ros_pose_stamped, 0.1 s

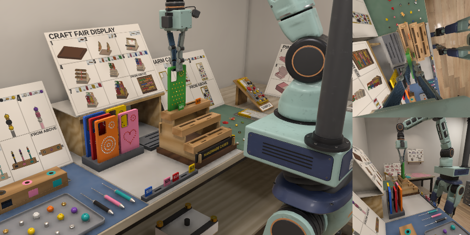R 511 -48 318, -4 0 -100, -100 0 4, 9. Base. Camera -320 854 575, 64 -69 -34, -73 -68 0
pose: {position: {x: 0.5113, y: -0.0482, z: 0.3178}, orientation: {x: 0.707, y: -0.707, z: -0.016, w: 0.014}}
gripper: {position: 0.0085}
base: {forward: 0.0000, left: 0.0000, turn_left: 0.000}

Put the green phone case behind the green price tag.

pose: {position: {x: 0.5113, y: -0.0482, z: 0.3108}, orientation: {x: 0.707, y: -0.707, z: -0.016, w: 0.015}}
gripper: {position: 0.0000}
base: {forward: -0.0001, left: -0.0002, turn_left: 0.000}
